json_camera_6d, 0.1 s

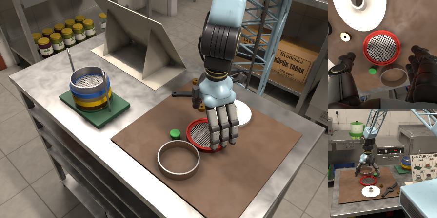R 139 38 875, 1 73 69, 37 64 -68, 151, tips 0 -88 176, 30 86 178, 0 86 178, -30 86 178. Base. Camera 718, -1 -72 -69
{"arm": {"position": [0.139, 0.038, 0.875], "rotation": [0.930, -0.257, 0.264, 0.368, 0.636, -0.678], "gripper": 0.151, "thumb": [0.000, -0.088, 0.176], "index": [0.030, 0.086, 0.178], "middle": [0.000, 0.086, 0.178], "ring": [-0.030, 0.086, 0.178]}, "base": [0.000, 0.000, 0.000]}

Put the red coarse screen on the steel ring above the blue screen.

{"arm": {"position": [0.139, 0.039, 0.875], "rotation": [0.930, -0.256, 0.264, 0.368, 0.635, -0.679], "gripper": 0.152, "thumb": [0.000, -0.088, 0.176], "index": [0.030, 0.086, 0.178], "middle": [0.000, 0.086, 0.178], "ring": [-0.030, 0.085, 0.178]}, "base": [0.000, 0.000, 0.000]}
